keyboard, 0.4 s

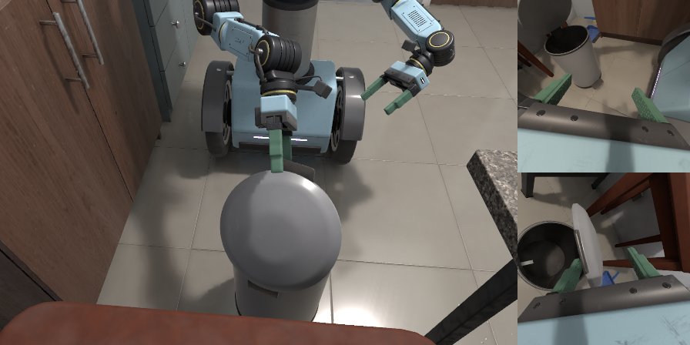R 48 511 448, 4 62 -78, -26 -75 -61, 83. L 323 624 780, -75 52 -41, -26 35 90, 110. Camera 1085, 1 76 65, 100 -1 0

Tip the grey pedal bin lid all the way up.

R> a28 r29 s64 k4 q2 x29
